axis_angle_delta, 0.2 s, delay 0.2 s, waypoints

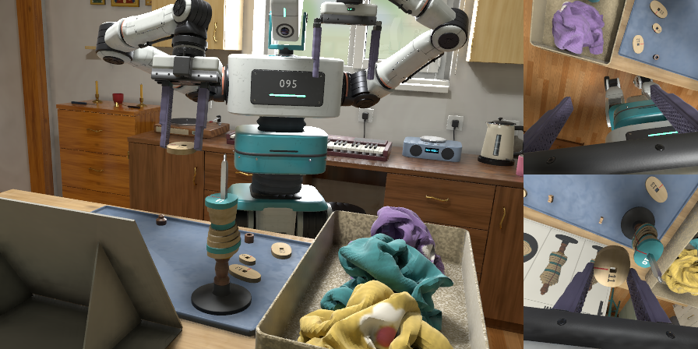R 565 -257 325, 30 -6 -95, 20 98 0, 55. L 280 120 455, 0 0 -100, 0 -100 0, 128. Base. Camera 1514 -179 514, -96 8 -25, 7 100 4

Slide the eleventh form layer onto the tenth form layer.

right position: 2.2 5.0 2.1; rotation: -0.06 -0.01 -1.00 7.7; gripper: 4.5
left position: 0.0 0.0 0.0; rotation: -0.85 0.52 0.05 0.1
base: 0.0 0.0 0.0
